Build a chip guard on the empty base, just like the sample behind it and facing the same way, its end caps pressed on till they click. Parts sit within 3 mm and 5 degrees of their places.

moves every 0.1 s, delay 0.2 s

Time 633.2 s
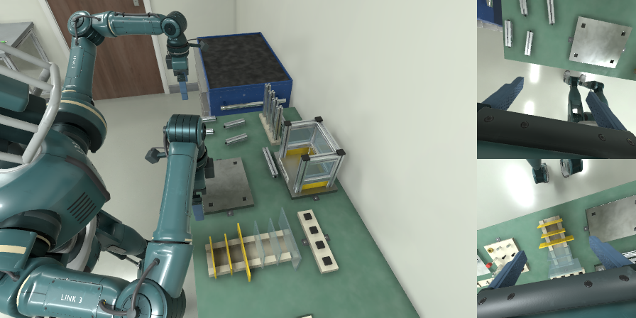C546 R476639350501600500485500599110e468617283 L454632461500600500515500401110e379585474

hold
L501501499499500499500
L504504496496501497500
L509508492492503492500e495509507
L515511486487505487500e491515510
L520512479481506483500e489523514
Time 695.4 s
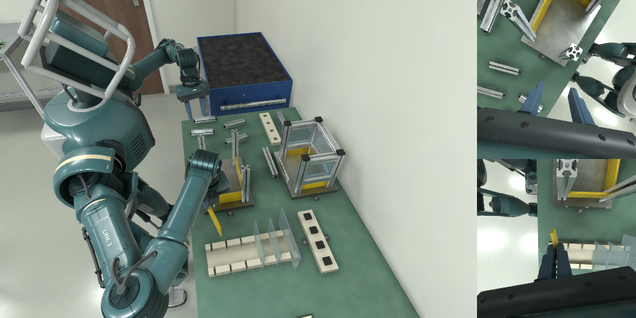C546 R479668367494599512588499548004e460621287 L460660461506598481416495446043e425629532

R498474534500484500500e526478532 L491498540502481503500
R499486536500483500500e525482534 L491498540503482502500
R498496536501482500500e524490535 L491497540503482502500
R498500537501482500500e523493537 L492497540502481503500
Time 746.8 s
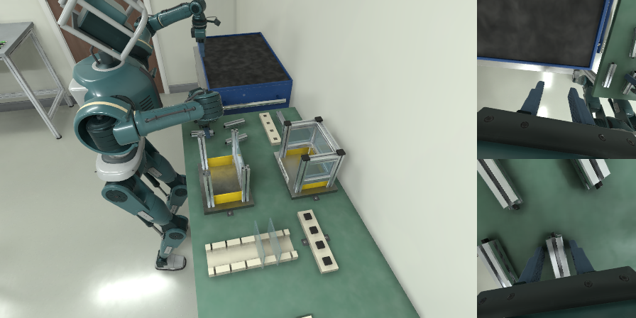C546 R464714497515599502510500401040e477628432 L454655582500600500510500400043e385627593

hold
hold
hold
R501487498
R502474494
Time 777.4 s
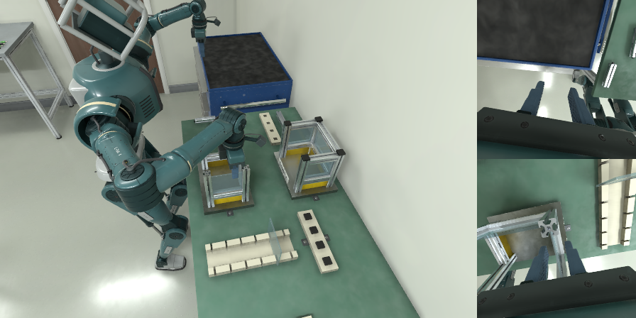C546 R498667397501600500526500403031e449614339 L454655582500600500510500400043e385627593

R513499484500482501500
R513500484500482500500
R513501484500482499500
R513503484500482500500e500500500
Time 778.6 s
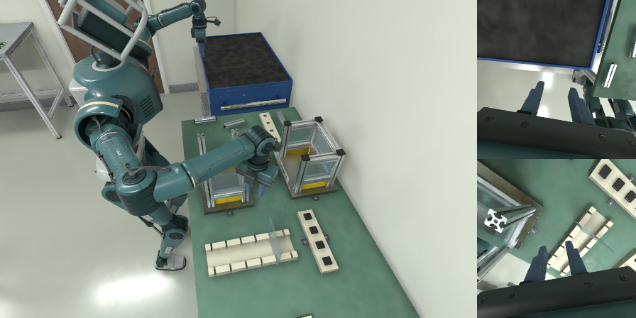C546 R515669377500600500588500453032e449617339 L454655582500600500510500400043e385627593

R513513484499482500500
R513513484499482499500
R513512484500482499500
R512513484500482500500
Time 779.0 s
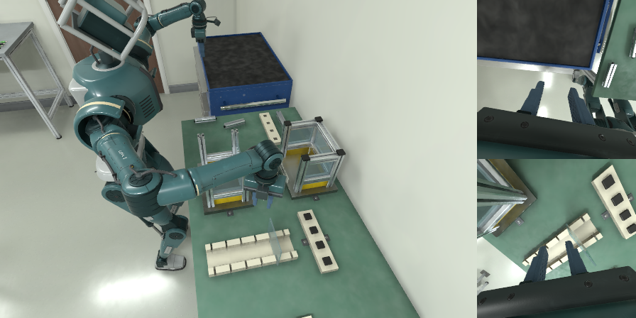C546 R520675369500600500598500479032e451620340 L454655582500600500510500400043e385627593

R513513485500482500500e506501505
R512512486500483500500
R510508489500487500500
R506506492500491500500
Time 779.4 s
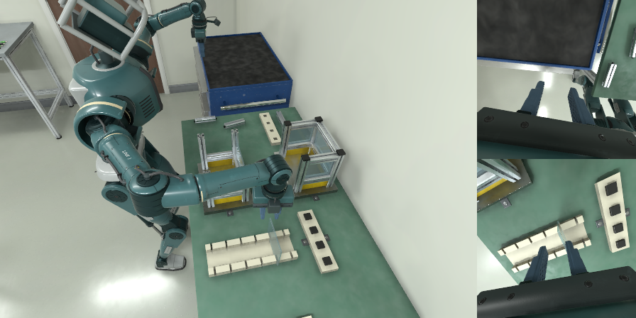C546 R526681363501600500600499506032e454622342 L454655582500600500510500400043e385627593

hold
hold
R500500500
hold
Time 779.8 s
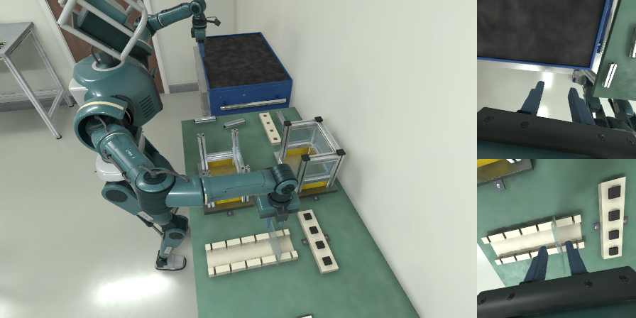C546 R529684359500600501598499521032e456623343 L454655582500600500510500400043e385627593

R500503500
R500511500
R500519500
R499522499
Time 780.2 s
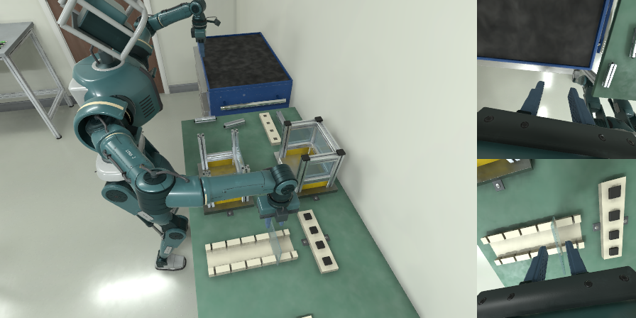C546 R529685359501600501598499521032e456623343 L454655582500600500510500400043e385627593

R499521499
R500518500
R500513501
R500507500
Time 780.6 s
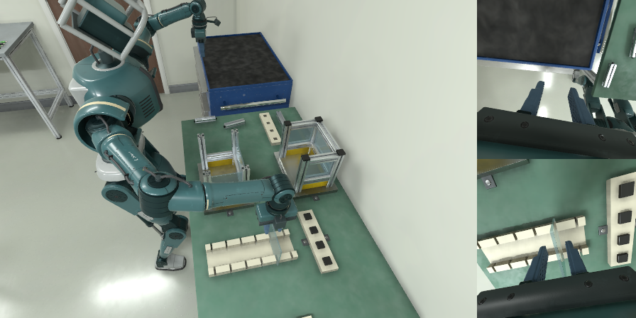C546 R529694359501600501598499521032e456626343 L454655582500600500510500400043e385627593

R500502500
hold
R500500500500500500468
hold
hold
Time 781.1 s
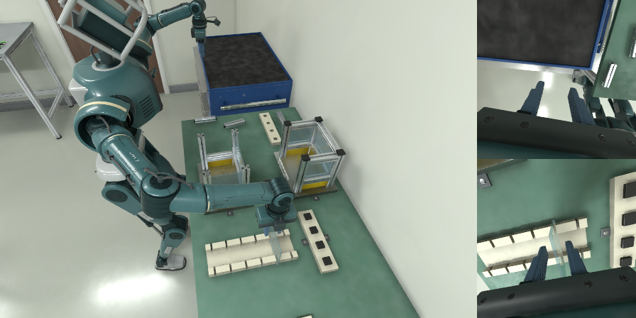C546 R529697359501600500598499521032e457627343 L454655582500600500510500400043e385627593

hold
hold
hold
hold
hold
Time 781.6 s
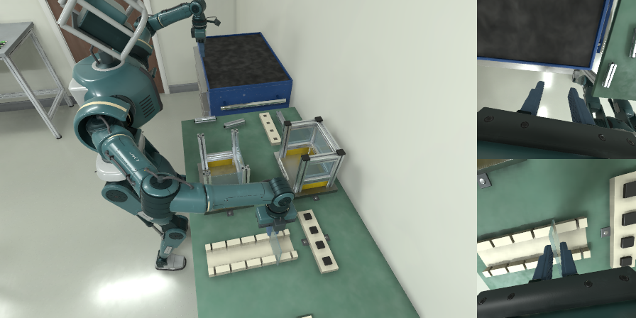C546 R529697359501600501598499521010e457627343 L454655582500600500510500400043e385627593

hold
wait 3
R500487500
R499473501
R497463507500503500500
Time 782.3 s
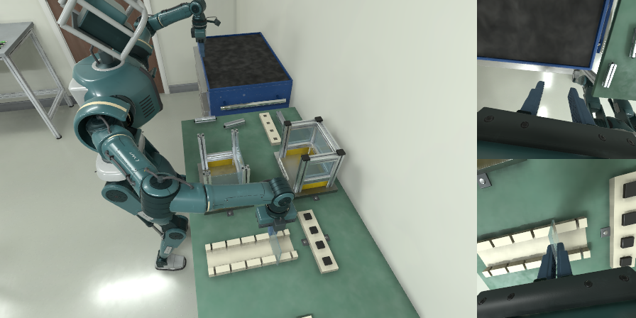C546 R529696359501600501598499521005e457627343 L454655582500600500510500400043e385627593

R494459514500507500500
R490458522500511500500
R487460527500514500500e495481499
R487459529500516500500e499482502
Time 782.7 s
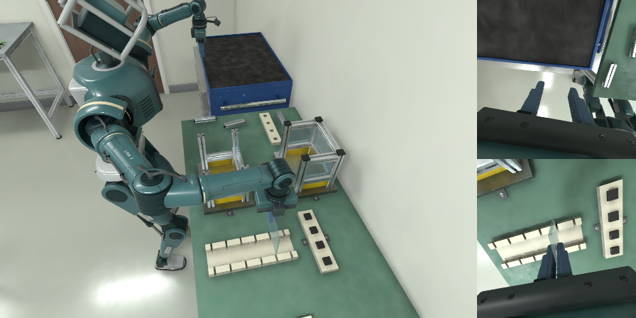C546 R527680363501600500599499513005e455622342 L454655582500600500510500400043e385627593

R487459530500515501500e501485504
R486460530500515501500e501484505
R486461529500516500500
R486464531501516500500
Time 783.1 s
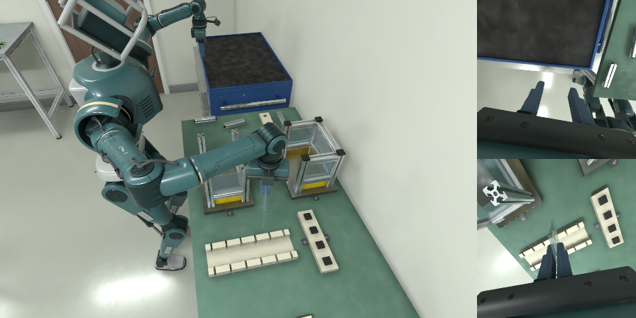C546 R521662376501600500600499490005e453615342 L454655582500600500510500400043e385627593

R485469533501517501500
R484480533500517501500
R484489534500517500500
R483496534500518500500
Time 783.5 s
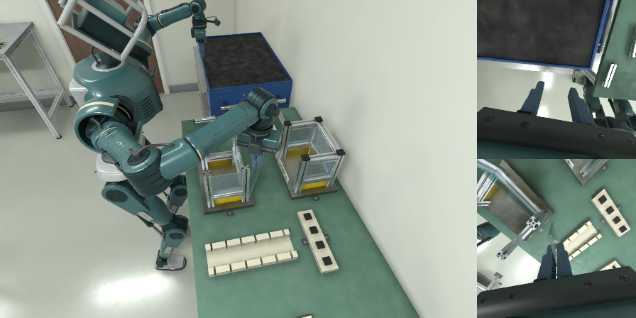C546 R514647390501600500594499466005e454608345 L454655582500600500510500400043e385627593

R483499534500518500500e505490509
R484500534501518500500
R484499534501518500500
R484499534500518500500
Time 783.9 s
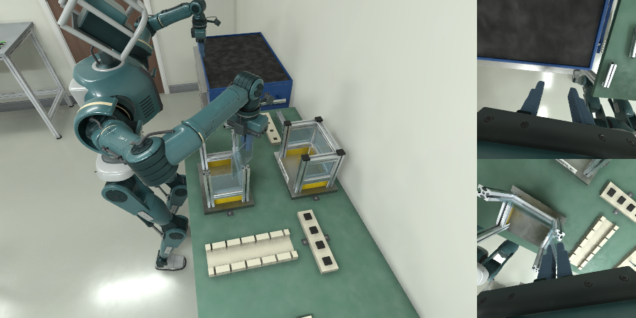C546 R506646405501600500581499442005e456604349 L454655582500600500510500400043e385627593

R483500534500518500500
R483500534500518500500
R484499534500518500500e507487517
R484499534501518500500e507485520
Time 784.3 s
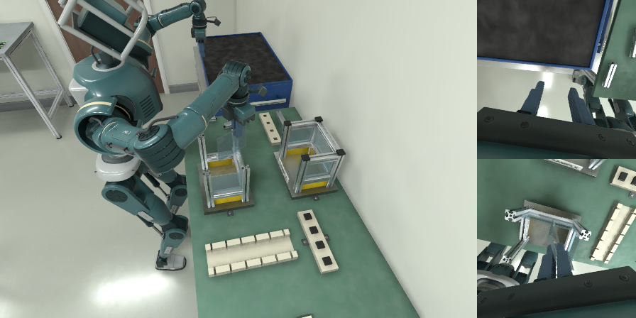C546 R499646420501600500562499422005e460601355 L454655582500600500510500400043e385627593

R483499534501517500500
R483500533500517500500
R485500532500517500500
R488500526500514500500
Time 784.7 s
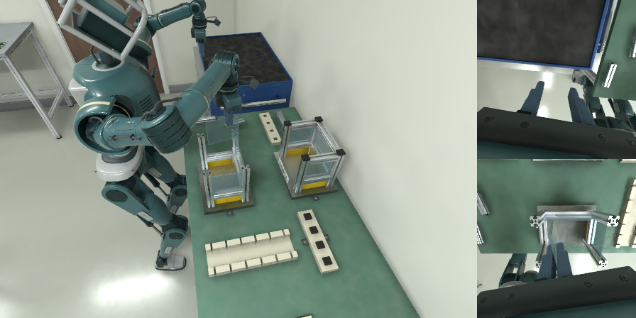C546 R491645435502600500539500408005e463595363 L454655582500600500510500400043e385627593

R491499518501510500500
R495499508
R499500502
R500500500500500501500
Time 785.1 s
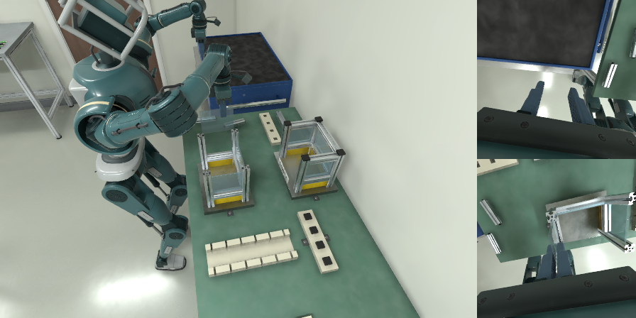C546 R486645445502600500521500402005e465591372 L454655582500600500510500400043e385627593

hold
hold
R500500500
R500502500
R500504500
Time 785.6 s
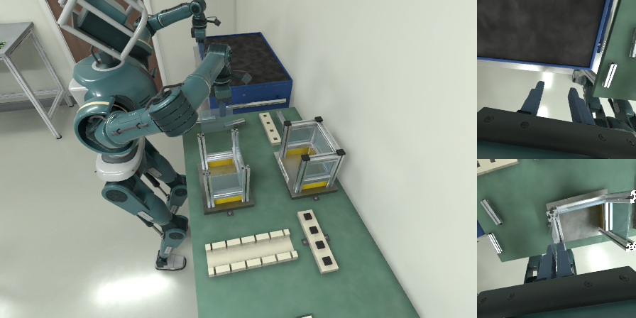C546 R486645445501600501521500402005e466591372 L454655582500600500510500400043e385627593

R500505500
R500504500
R500504500
R500505500
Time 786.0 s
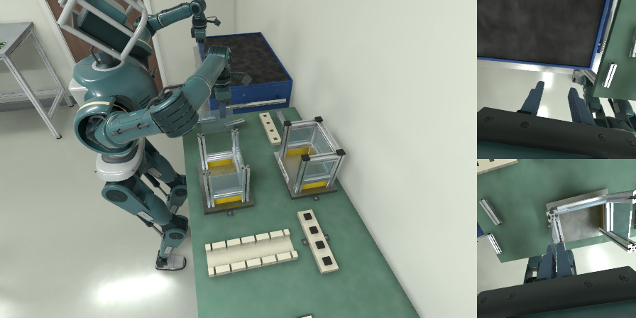C546 R486647445501600501521500402005e466591372 L454655582500600500510500400043e385627593

R500505500
R500504500
R500504500
R500504500
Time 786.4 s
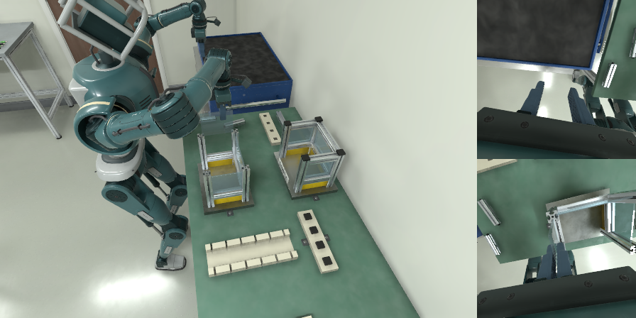C546 R486649445501600500521500402005e467592372 L454655582500600500510500400043e385627593

hold
hold
hold
R500509500
R500518500
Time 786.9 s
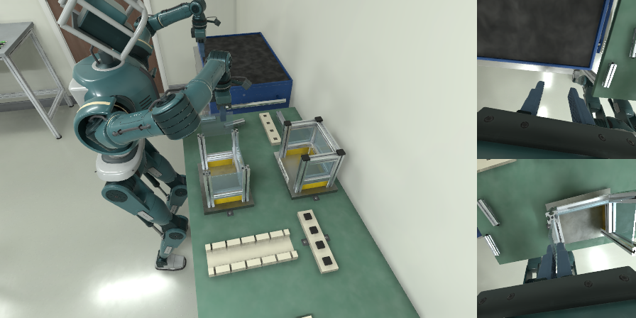C546 R486651445501600501521500402005e467593372 L454655582500600500510500400043e385627593

R500523500e503505501
R500524500
R499525500
R499526500
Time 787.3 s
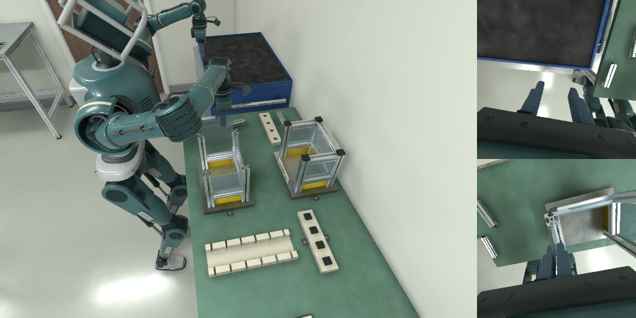C546 R487657445501600500521500402005e468595372 L454655582500600500510500400043e385627593

R500526500
R500525500
R500522500
R500518500
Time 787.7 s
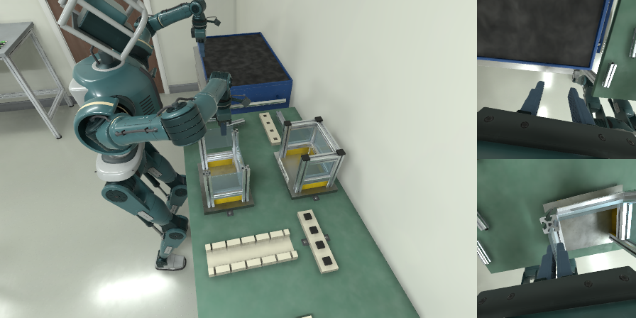C546 R486669445501600500521500402005e471599373 L454655582500600500510500400043e385627593

R500514500
R500510500
R499505500
hold
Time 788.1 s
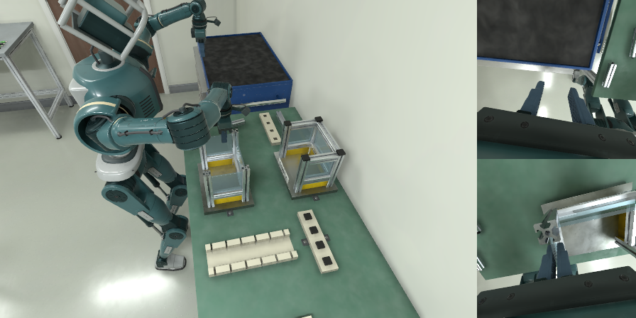C546 R487677445501600501521500402005e472603373 L454655582500600500510500400043e385627593

R500501500
hold
R500501500500500499518
hold
R500500500500500500500
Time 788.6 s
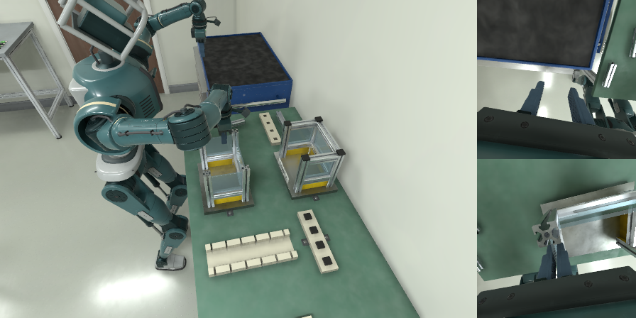C546 R487678445501600500521500402005e473604374 L454655582500600500510500400043e385627593

hold
R500498500
R500489500
R500477502500500500515
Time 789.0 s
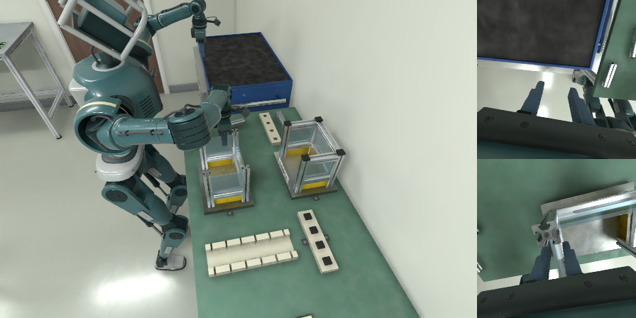C546 R487679445501600500521500402023e473604374 L454655582500600500510500400043e385627593

R501468509500500499500
R502465519500501498525
R503473532500501498500e502482529
R503483542500502498500
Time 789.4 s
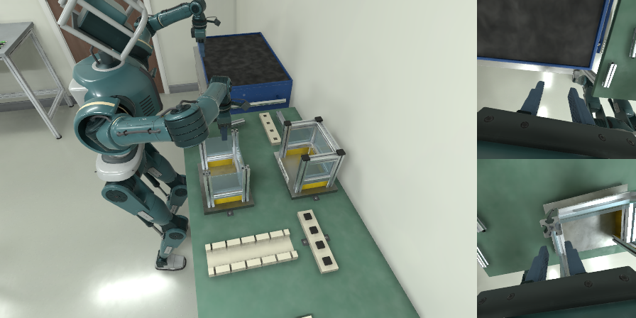C546 R487670447502600501521500402034e471600374 L454655582500600500510500400043e385627593

R503489547501502497500
R503492547501502496500
R503492547501502496500
R502492547501502497500
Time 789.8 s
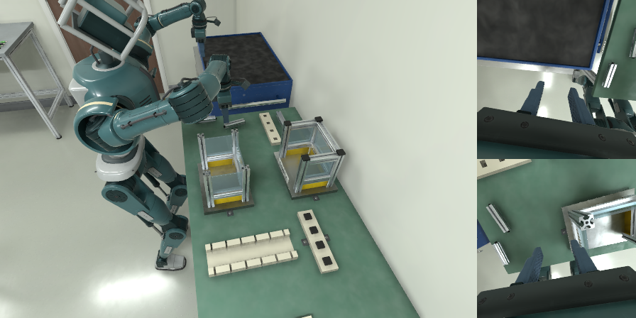C546 R488661464506600501519500402050e473594390 L454655582500600500510500400043e385627593

R502492546501501497500
R503493544501501496500
R503494536501501497500
R502496526501501498500
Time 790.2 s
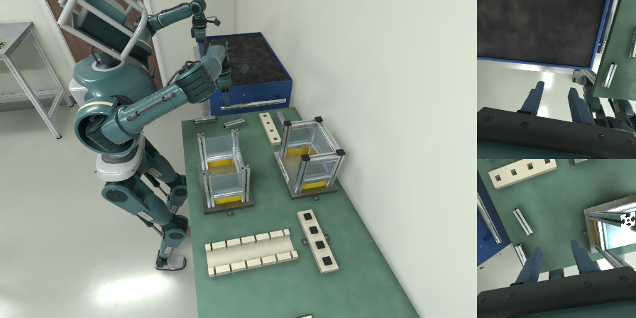C546 R488657484510599501516500401050e473593410 L454655582500600500510500400043e385627593

R501498513
hold
hold
hold
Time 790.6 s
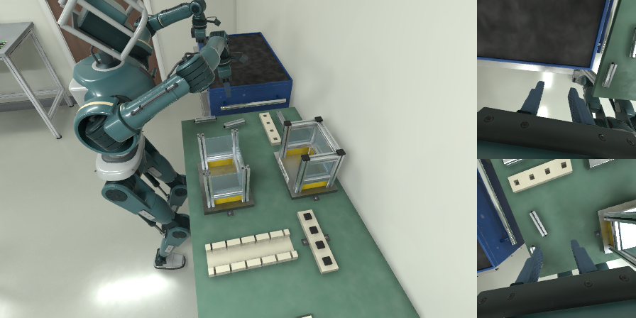C546 R489655496513599502515500401050e471594421 L454655582500600500510500400043e385627593

hold
B496499500
B484496500
B471493500
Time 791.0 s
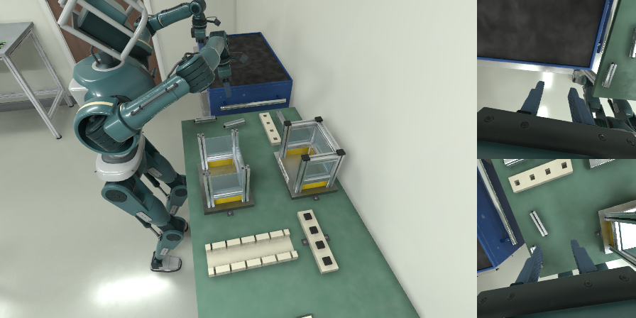C546 R489655496513599502515500401050e471594421 L454655582500600500510500400043e385627593

B464492500
B470494500
B484497500
B497502501
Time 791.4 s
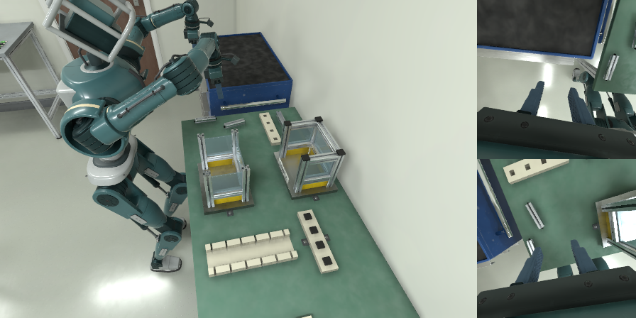C546 R478655492514599502515500401050e461594417 L443655578500600500510500400043e375627589

B501510503
B499518506
R498499502 B496524508
B495528509
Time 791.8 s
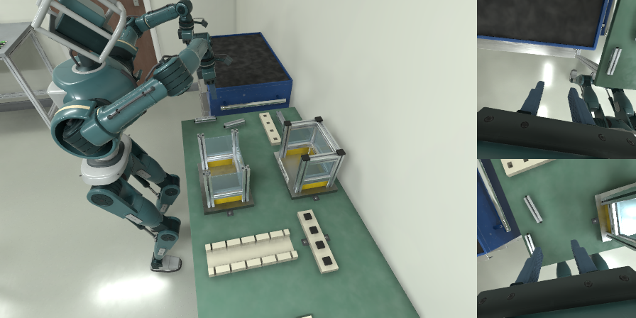C546 R475655493513599503515501401050e457594418 L439655579500600500510500400043e370627590

B495531510
B495531511
B495529510
B496525508
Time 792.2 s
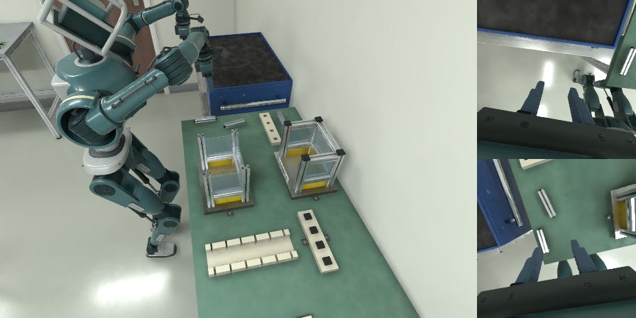C546 R470655508513599503518500402050e455594432 L432655592500600500513500401043e363627601

B497519506
B498512504
B499505502
hold
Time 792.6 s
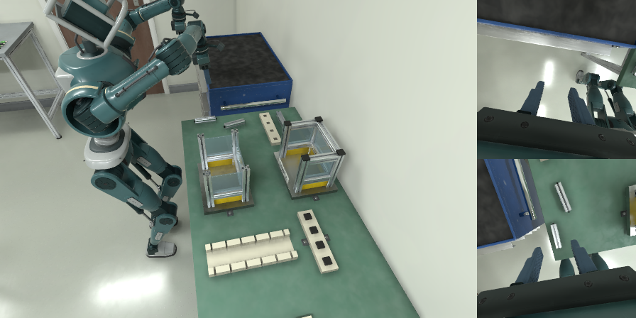C546 R466655522513599503520500402050e452594445 L426655605500600500515500401043e357627612

hold
hold
hold
hold
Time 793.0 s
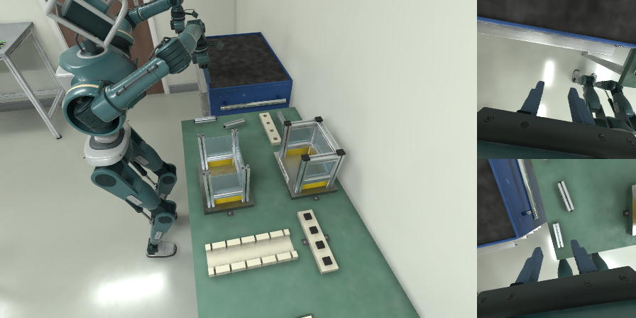C546 R465655523513599503521500402050e452594447 L425655606500600500516500401043e356627613

hold
R500513500
R499528500
R499541501
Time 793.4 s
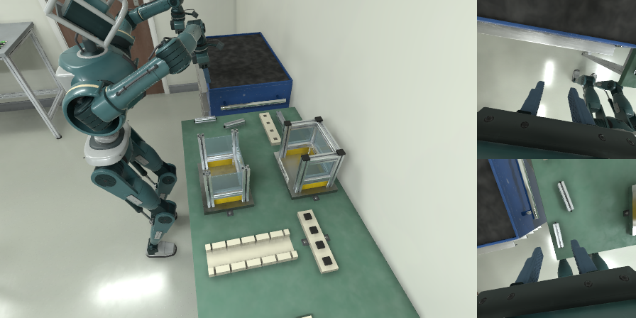C546 R465655523513599503521500402050e452594447 L425655606500600500516500401043e356627613

R500548501
R499552501
R498552501
R499551501500500499500
